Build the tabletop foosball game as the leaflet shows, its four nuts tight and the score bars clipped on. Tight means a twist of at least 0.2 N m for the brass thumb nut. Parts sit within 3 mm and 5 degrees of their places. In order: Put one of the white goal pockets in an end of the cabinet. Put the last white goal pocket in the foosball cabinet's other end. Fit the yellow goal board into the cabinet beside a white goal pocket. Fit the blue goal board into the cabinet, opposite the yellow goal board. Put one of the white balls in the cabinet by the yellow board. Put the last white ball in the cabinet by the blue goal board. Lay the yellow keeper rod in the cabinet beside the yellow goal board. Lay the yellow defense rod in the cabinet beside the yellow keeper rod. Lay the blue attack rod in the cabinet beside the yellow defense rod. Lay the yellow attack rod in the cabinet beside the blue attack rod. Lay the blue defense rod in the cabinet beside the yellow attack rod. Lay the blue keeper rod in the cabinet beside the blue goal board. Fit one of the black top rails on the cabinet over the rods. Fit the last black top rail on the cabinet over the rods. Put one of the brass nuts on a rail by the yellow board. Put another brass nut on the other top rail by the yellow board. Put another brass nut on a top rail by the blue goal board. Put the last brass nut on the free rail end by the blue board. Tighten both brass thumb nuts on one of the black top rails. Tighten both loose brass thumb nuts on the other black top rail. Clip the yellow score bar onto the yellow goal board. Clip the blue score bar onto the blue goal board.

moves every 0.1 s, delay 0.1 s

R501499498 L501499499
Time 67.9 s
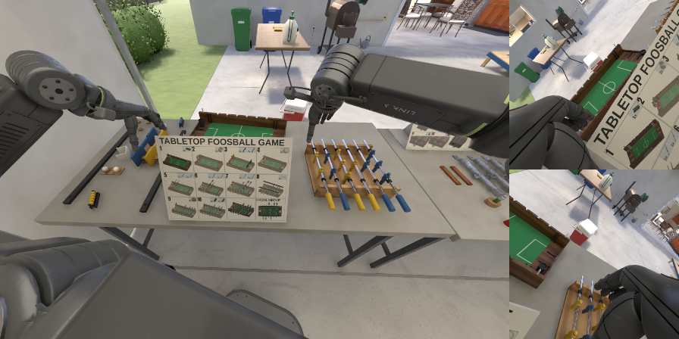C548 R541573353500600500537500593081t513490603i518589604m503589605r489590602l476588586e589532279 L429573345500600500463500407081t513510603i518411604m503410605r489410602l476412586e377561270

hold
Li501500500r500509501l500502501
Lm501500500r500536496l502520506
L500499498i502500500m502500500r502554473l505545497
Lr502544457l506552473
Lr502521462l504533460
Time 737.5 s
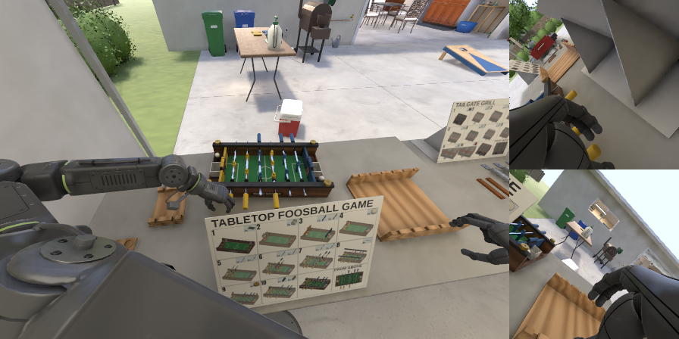C548 R618599285501591541503459591046t513510604i520568605m505569605r492534555l482532550e614553174 L472627320500600500400500501034t513484605i520437606m505437605r492466556l482468550e385561292

L498517499
L498519499
L499516500
L499512500
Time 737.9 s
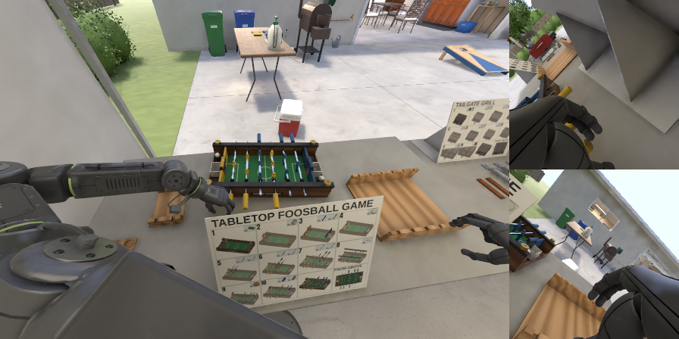C548 R618599285501591541503459591046t513510604i520568605m505569605r492534555l482532550e614553174 L471632320500600500400500501034t513484605i520437606m505437605r492466556l482468550e385563292

L499507501
L499503503
L500501503
L500499503
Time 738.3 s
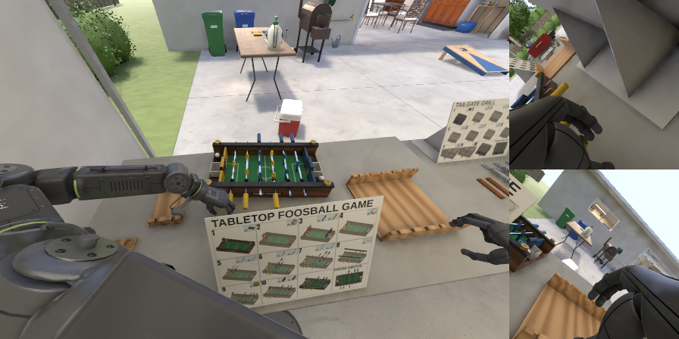C548 R618599285501591541503459591046t513510604i520568605m505569605r492534555l482532550e614553174 L471635321500600500400500501034t513484605i520437606m505437605r492466556l482468550e386564293

L500499502
hold
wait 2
L499499497
L499497495
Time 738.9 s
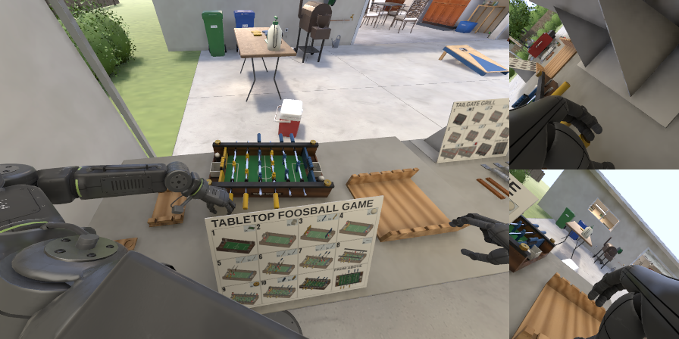C548 R618599285501591541503459591046t513510604i520568605m505569605r492534555l482532550e614553174 L471635321500600500400500501034t513484605i520437606m506437605r492466556l482468550e386565293

L500484494
L500468496
L500454497
L500449498
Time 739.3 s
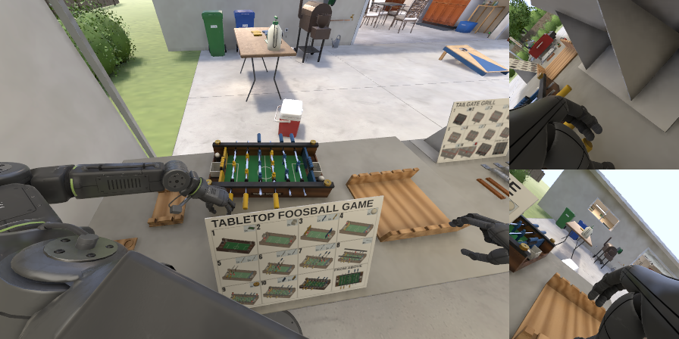C548 R618599285501591541503459591046t513510604i520568605m505569605r492534555l482532550e614553174 L471631320500600500400500501034t513484605i520437606m505437605r492466556l482468550e385562292

L499453498
L498461499
L498475499
hold
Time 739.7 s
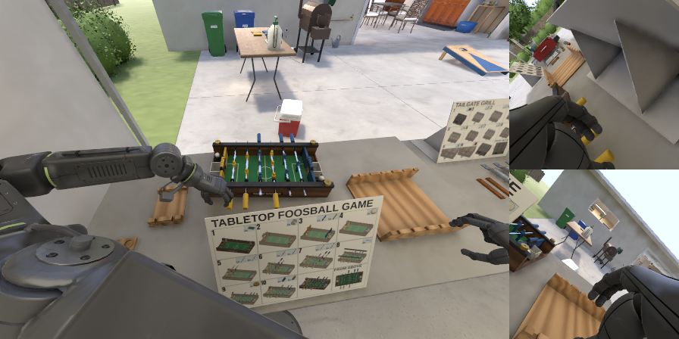C548 R618599285501591541503459591046t513510604i520568605m505569605r492534555l482532550e614553174 L471616320500600500400500501034t513484605i520437606m505437605r492466556l482468550e383556290

L499495499
hold
hold
hold
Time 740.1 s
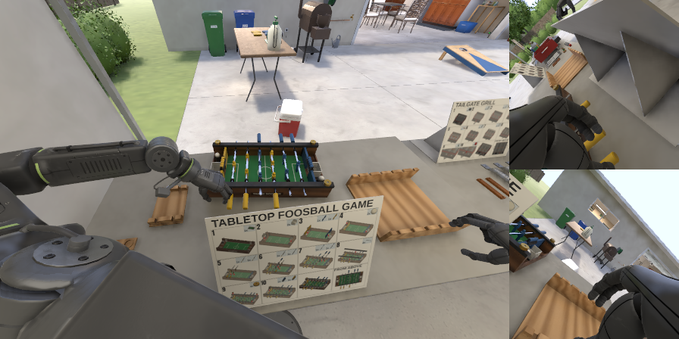C548 R618599285501591541503459591046t513510604i520568605m505569605r492534555l482532550e614553174 L471612320500600500400500501034t513484605i520437606m505437605r492466556l482468550e383555289

hold
hold
hold
hold
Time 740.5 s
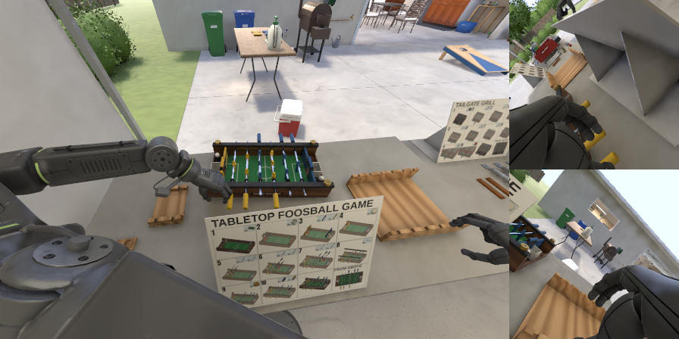C548 R618599285501591541503459591046t513510604i520568605m505569605r492534555l482532550e614553174 L471612320500600500400500501034t513484605i520437606m505437605r492466556l482468550e383555289

hold
hold
hold
hold
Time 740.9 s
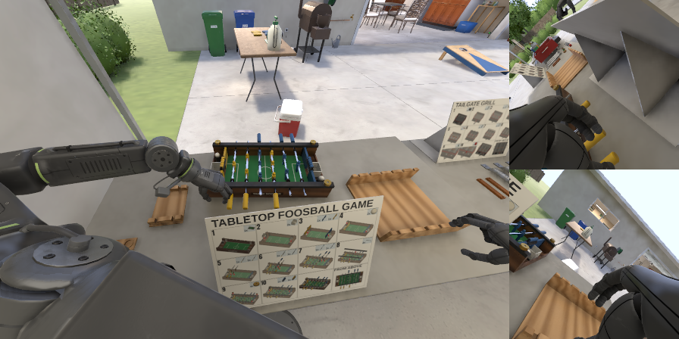C548 R618599285501591541503459591046t513510604i520568605m505569605r492534555l482532550e614553174 L471612320500600500400500501034t513484605i520437606m505437605r492466556l482468550e383555289

done
